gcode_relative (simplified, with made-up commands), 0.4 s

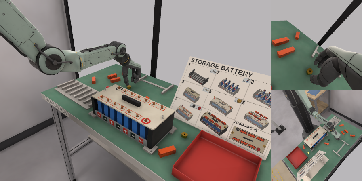R 739 72 912, 0 0 -100, 99 11 0, 38, tips 19 27 149, 30 85 150, 8 84 150, -14 49 79. Base. Camera 70 -658 1414, 61 62 -49, 72 -69 2

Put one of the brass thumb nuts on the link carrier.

G91 G1 X-3.0 Y8.2 Z-23.6 A0.0 B0.1 C-0.5 S35.7
M100 (thumb) -0.1 2.2 0.0
M100 (index) 0.0 1.2 -0.1
M100 (middle) 0.1 -0.8 -0.1
